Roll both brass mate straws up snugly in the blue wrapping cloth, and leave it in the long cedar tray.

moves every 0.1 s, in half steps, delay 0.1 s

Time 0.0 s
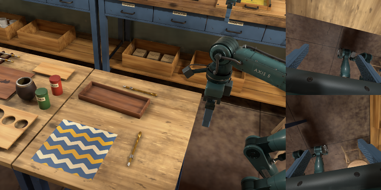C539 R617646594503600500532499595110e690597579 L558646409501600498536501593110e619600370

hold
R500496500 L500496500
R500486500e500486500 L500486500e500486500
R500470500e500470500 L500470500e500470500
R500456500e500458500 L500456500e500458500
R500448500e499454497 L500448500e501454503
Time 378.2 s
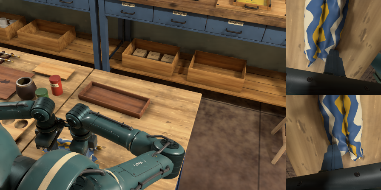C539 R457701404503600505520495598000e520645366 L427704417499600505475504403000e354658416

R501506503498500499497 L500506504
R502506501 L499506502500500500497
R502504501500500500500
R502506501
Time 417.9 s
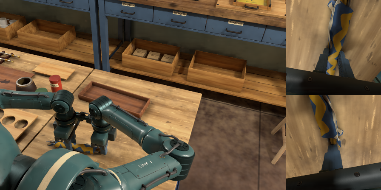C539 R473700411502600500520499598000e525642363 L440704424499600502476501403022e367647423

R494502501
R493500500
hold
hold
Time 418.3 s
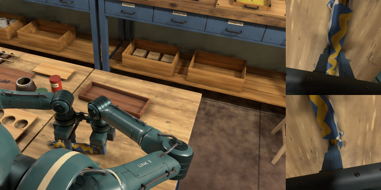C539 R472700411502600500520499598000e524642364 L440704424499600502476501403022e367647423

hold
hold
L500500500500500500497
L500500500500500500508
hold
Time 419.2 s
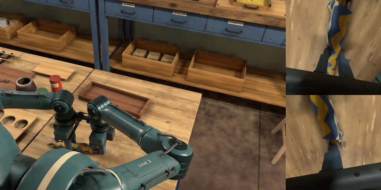C539 R471700411502600500520499598000e524642364 L440704424499600502476501403021e367647423

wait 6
R499500502
R497500501
R496500502500502500500
R496500502
R496500502
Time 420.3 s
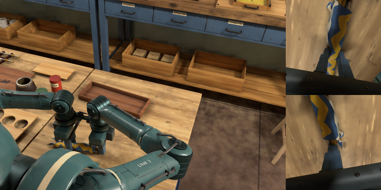C539 R471700412502600500520499598000e524642364 L440704424499600502476501403021e367647423

R494500501
hold
R496500500
hold
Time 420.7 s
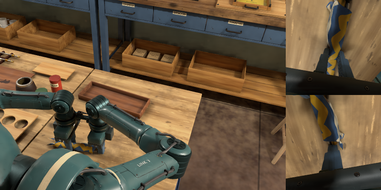C539 R470700412502600500520499598000e523642365 L440704424499600502476502403021e367647423

R497500501
hold
hold
hold
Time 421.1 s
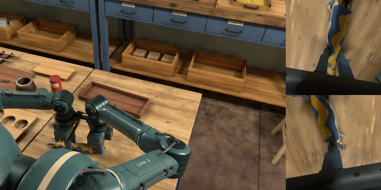C539 R470700412502600500520499598000e523643365 L440704424499600502476502403021e367647423

R503500499501500498500
R507498497
R509496496501498498500
R509494496
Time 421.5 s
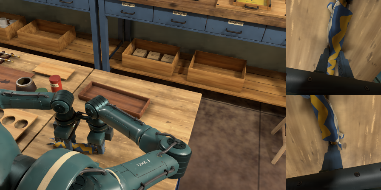C539 R470700412503600501520499598000e523642365 L440704424499600502476501403020e367647423

R508490495
R507486497 L500500500500500500508
R506482499
R506480499500500500517
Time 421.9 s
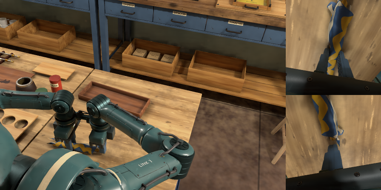C539 R472698411504600501520498598000e525641364 L440704424499600502476501403020e367647423

R504480498
R504480498500500500531
R504482498 L499500502500500500497
R503482499500500500530
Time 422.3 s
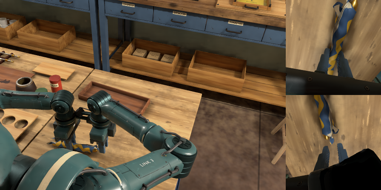C539 R473693410504600501519498598024e526640363 L440704424499600502476501403016e367647423

R503482499 L500500500500500500497
R503482499
R501488498
R501496498
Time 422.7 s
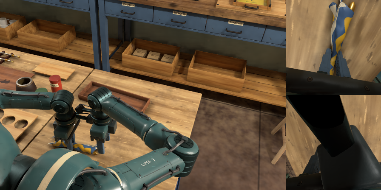C539 R474690410503600501519498598050e527638363 L440704424499600502476502403012e367647423

R500502500
hold
hold
hold
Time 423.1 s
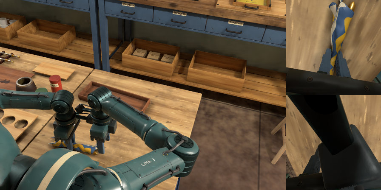C539 R473690410504600501519498598050e527638363 L440704424499600502476501403012e367647423

hold
hold
L500500500500500500497
hold
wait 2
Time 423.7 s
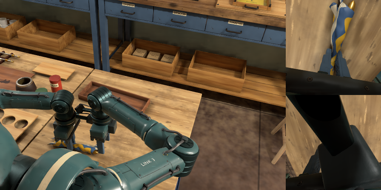C539 R473690410504600501519498598050e527638363 L440704424499600502476502403011e367647423

L500500500500500500497
hold
hold
hold
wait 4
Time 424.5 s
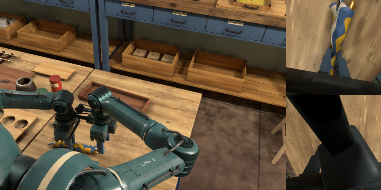C539 R473690410504600501519498598050e527638363 L440704424499600502476502403011e367647423

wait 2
L500500500500500500508
R499500502501502503500 L500500500499500502515
hold
R500500500502500501500 L500498500500500500505
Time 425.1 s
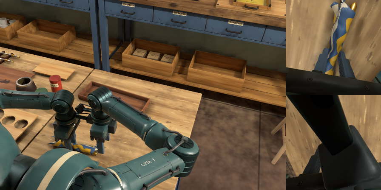C539 R473690410502600502520498598050e527638363 L440704424498600501476501403026e367647423

R500500500 L500494500
L499488502
R499500502501500498500 L499480502
R497500501501500498503 L498476503500500500504
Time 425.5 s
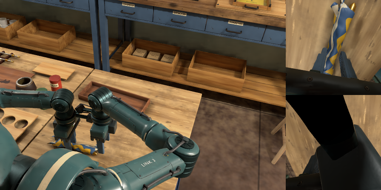C539 R473690410503600502520497598050e527638363 L440702424499600501476501403029e367647423

R494500501503500499500 L492474502
R493502503503500499495 L485474502
R489502502504500500500 L478478505
R486502503506500499493 L474484507
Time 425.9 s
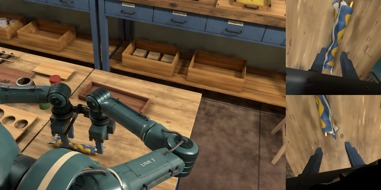C539 R472690411503600504520495598048e527638363 L438697425499600502476501403033e365645424

R483502504506500499500 L472492506
R478502505508500498500 L476496504500500500505
R475502506510500499500 L478500505
R474502507508500498496 L478500505
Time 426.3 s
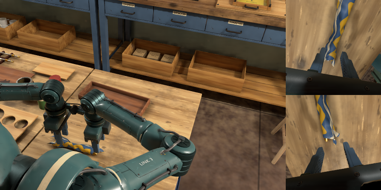C539 R468691411504599509520490597046e526639364 L432695426499600502476501403038e360644424

R473504509509500496500 L477500507
R474504507509500496500 L478500505
R482502503507500500500 L486502503
hold
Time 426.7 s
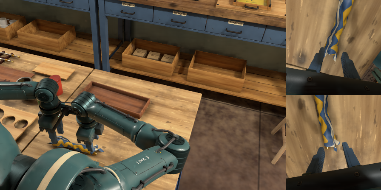C539 R463692413506599516520483597042e523640367 L428695427499600502476501403038e355643424

L500500500500500500503
hold
L500500500500500500497
hold
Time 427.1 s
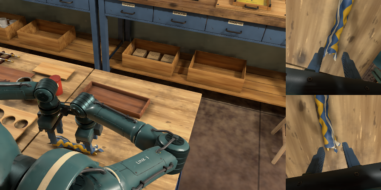C539 R462692413506598517520483596042e522641367 L428695427499600502476501403041e355643424

L500500500500500500497
hold
hold
R500504500 L500502500
R499508497498500499500 L499506497
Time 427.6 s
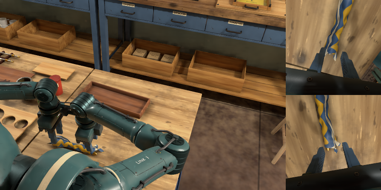C539 R462692413506598517520483596042e522641367 L428695427499600502476501403036e355643424

R499510497499500497504 L499510497
R499510497 L499512497499500502503
R500510496500500500497 L498512499
R499510497 L499512497500500500497
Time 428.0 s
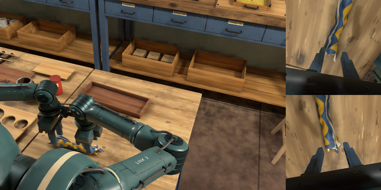C539 R462694412507598516520483597046e522641367 L427697427499600501476501403039e355644424

R500510500 L500512500
R500510500 L500512500
R501510498 L500512500
R501510498 L501512498
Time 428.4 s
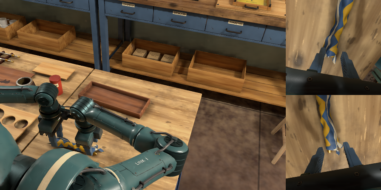C539 R462696412506598516520483597046e522642366 L427699427499600501476501403036e354645423

R500510500 L501512498
R502512501 L500512500500502500503
R500512500 L498512499500502500503
R501512498 L498512499500500500497
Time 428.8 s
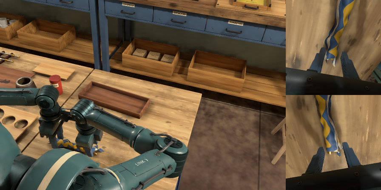C539 R462698412506598516520483597043e522643366 L427702427499600501475501403037e355646423

R500510500 L500510500
L500506500
hold
hold
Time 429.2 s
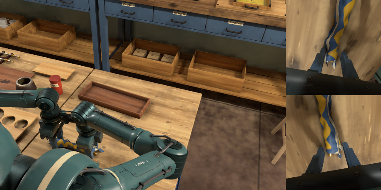C539 R463700412506599516520483597043e522644365 L427704426499600501475501403034e354647422

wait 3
R500500500500500500497 L502500501500500500503
R499502502 L502502501500498500497
R499502502500500500497
R497502501 L499500502500500500500
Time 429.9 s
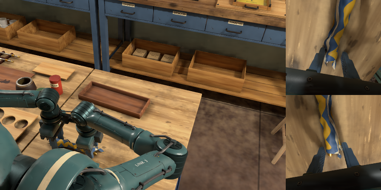C539 R463700412506598516520483597040e521644365 L428704426499600501476501403035e355647422

R498500499500500500497
hold
hold
R500500500500500500497 L500500500500500500497
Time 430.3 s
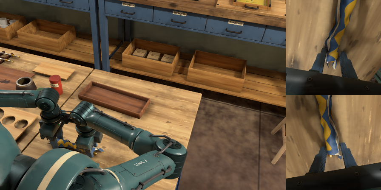C539 R462700412506598516520483597034e521644366 L427704427499600501476501403031e355647422

hold
R500502500 L502502501
hold
hold
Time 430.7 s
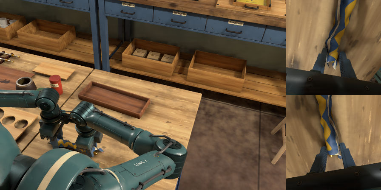C539 R462700412506598516520483597031e521644366 L427704427499600501476501403028e355647422

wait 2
L500500500500500500503
hold
L500500500500500500497
hold
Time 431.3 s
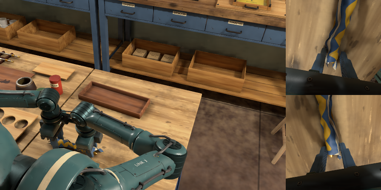C539 R462700412506599516520483597031e521645366 L428704427499600501476501403031e355647422

hold
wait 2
L500500500500500500497
hold
hold
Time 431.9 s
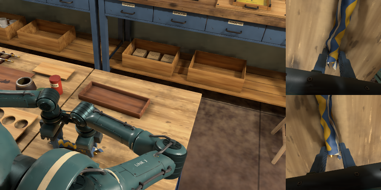C539 R462700412506598516520483597031e521644366 L428704427499600501476501403026e355647422

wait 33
R500500500500500500497 L500500500500500500497
hold
R500500500500500500497
hold
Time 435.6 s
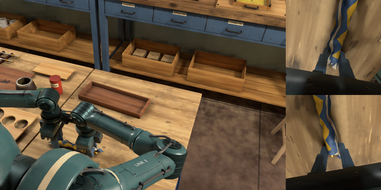C539 R462700412506598516520483597028e521644366 L428704427499600501476501403023e355647422

R500500500500500500497 L500500500500500500497
R499500502
R499500502500500500497 L500498500500500500497
hold
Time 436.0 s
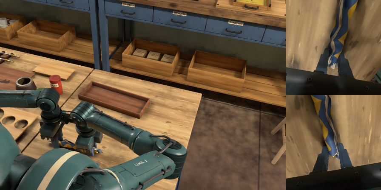C539 R462700412506598516520483597023e521644366 L428704427499600501476501403020e355647422

R498500499500500500497 L502500501
hold
hold
hold
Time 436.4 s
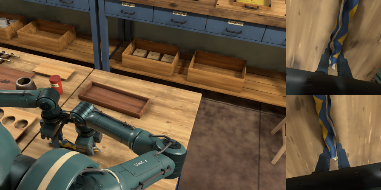C539 R462700412506598516520483597017e521645366 L428704427499600501476501403017e355647422

hold
hold
R500500500500500500504
hold
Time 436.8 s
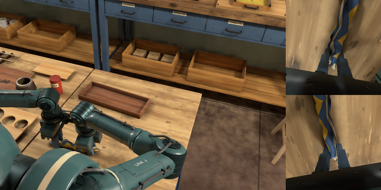C539 R462700412506598516520483597017e521645366 L428704427499600501476501403017e355647422

hold
R500500500500500500497
hold
hold
hold
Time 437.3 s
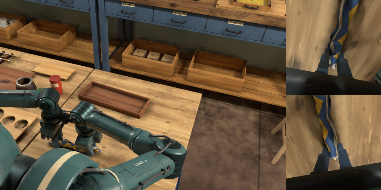C539 R462700412506598516520483597021e521645366 L428704427499600501476501403017e355647422

hold
hold
hold
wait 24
R500502500494500501503 L500500500500500500497
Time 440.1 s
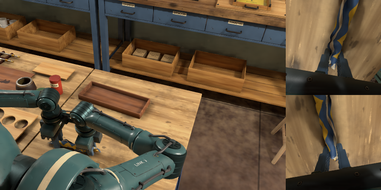C539 R462700412506598516520483597018e521645366 L428704427499600501476501403017e355647422

R500502500489500502497
R500502500488500504500 L500500500500500500497
R500502500489500502497
R500502500492500502500
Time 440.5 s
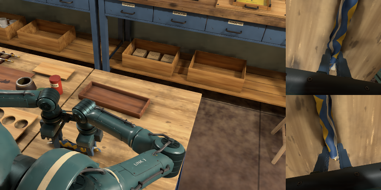C539 R462700412505599509520490597021e520644367 L428704427499600501476501403014e355647422

R500500500494500501497
hold
R500500500500500500497
hold
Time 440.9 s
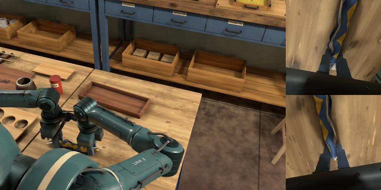C539 R462700412504600506520494598015e519644367 L428704427499600501476501403014e355647422

hold
hold
hold
hold
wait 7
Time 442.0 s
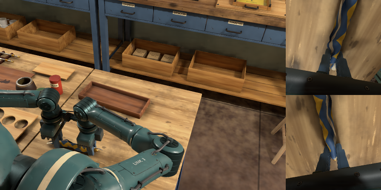C539 R462700412504600506520493598015e519644367 L428704427499600501476501403014e355647422

hold
hold
hold
hold
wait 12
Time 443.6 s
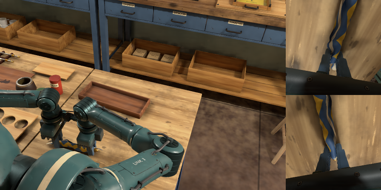C539 R462700412504600506520493598015e519644367 L428704427499600501476501403014e355647422

hold
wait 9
R500498500 L499498502501500498500
R500496500 L499496502
R500492500 L498494499
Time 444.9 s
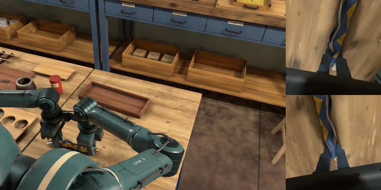C539 R462700412504600506520493598015e519644367 L428704427499600502476501403014e355647422

R502490501 L498492499503500499500
R502490501 L500490500
R500490500 L500488500503500499500
R500488500 L500486500503500499500
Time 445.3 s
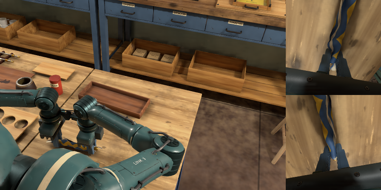C539 R462699412504600506520493598015e520644367 L428703427500600503476503403014e354647423

R500486500 L500484500503500499500
R499482502 L502482501504500500500
R499480502 L503480499506500499500
R499478502503500499500 L500478500506500499500
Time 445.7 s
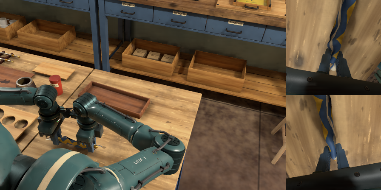C539 R462696412504600506520493598015e520643368 L428699427500600506476505403014e354645423

R501476503 L499478502
R501484503 L501484503503500499500
hold
hold
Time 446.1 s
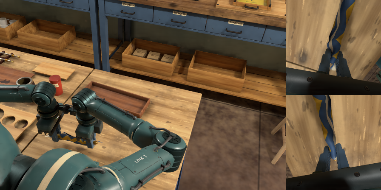C539 R462691413504600507520492598015e520641368 L428695427501600509476508403014e354644424

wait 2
B501499500
B502498501
B503496502
B504495502
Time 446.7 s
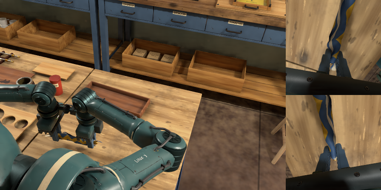C539 R462692413504600507520492598015e521641369 L428695428501600509476509403014e354644424

B505494502
B505494502
B506493503
B506492503
